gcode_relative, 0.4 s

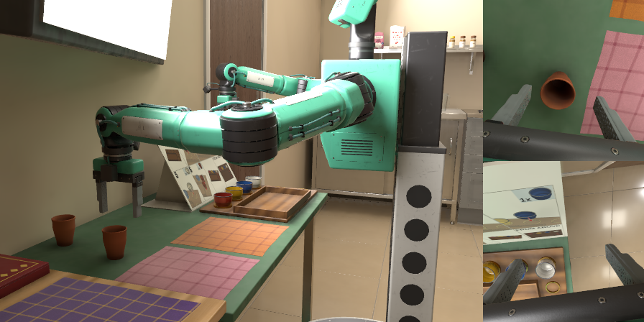R 563 -318 233, 0 0 -100, 0 -100 0, 110. L 569 487 115, 0 -1 -100, -99 10 -1, 84. Base. Camera -3 1444 423, 27 -95 -17, -96 -28 1

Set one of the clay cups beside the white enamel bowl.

T2 G91 G1 X2.3 Y5.5 Z-10.0
